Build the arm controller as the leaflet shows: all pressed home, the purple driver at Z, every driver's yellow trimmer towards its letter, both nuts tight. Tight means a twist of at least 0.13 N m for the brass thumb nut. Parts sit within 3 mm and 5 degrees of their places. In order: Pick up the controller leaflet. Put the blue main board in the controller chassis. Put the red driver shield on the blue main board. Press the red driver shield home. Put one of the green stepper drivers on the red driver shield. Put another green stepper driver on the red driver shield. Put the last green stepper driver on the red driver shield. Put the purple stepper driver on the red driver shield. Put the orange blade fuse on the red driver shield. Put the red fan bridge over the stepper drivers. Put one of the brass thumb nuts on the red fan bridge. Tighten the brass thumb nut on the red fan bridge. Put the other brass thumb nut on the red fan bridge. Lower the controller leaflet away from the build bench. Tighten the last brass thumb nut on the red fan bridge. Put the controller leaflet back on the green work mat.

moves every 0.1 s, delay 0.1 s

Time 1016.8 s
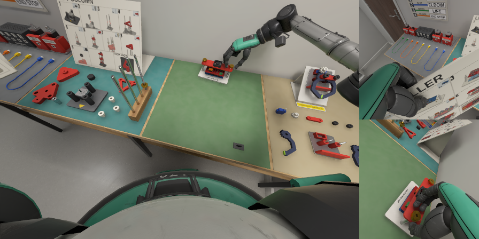C561 R564594380495600501403494525023t515527624i524565626m506566626r490540566l479539560e600541294 L336498293527596510567489427000t515465624i521452625m504452624r488454621l473452609e373517234 E494556

R501500499t500499500i500497500m500498500l501500500
R500500499500507500500t500501500i500498500m500499500
R500499500500517500500t500508498i499495499m500495499r500500499l500500499
R501499499500529500500t501514496i499493497m500493497r500500497l500500497
R501499499500538500500e527489473
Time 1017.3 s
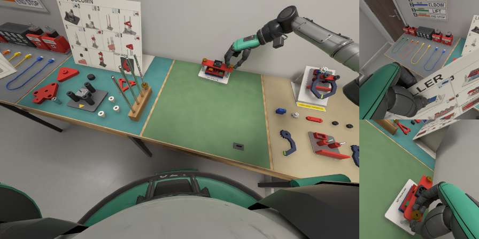C561 R564594380495600502409495542016t515530624i524561625m506561625r490540565l479539559e607540289 L336498293527596510567489427000t515465624i521452625m504452624r488454621l473452609e373517234 E494556

R501499499500540500500i499493498r500500497l501501497
R500499498500539500500t502513496i498492498m500494497r500500497
R500499498501537500500l501501498
R500499499501536500500m499493497r500500497l500500498
R500500499500537500500l500500498
